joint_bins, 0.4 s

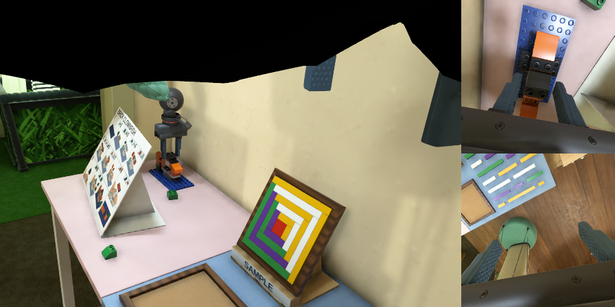R joints 65 71 -42 122 -84 115 -132, 599 -433 618, 0 0 -100, 0 -100 0, 110. L joints 73 66 -108 74 92 -56 -67, 729 703 102, 0 0 -100, -97 -26 0, 46. Torso joints 887. Base. Camera 423 -633 672, 35 86 -38, 93 -35 6

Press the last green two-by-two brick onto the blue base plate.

128 128 128 128 128 128 128 255 130 130 129 131 127 125 129 105 128 128 128 128
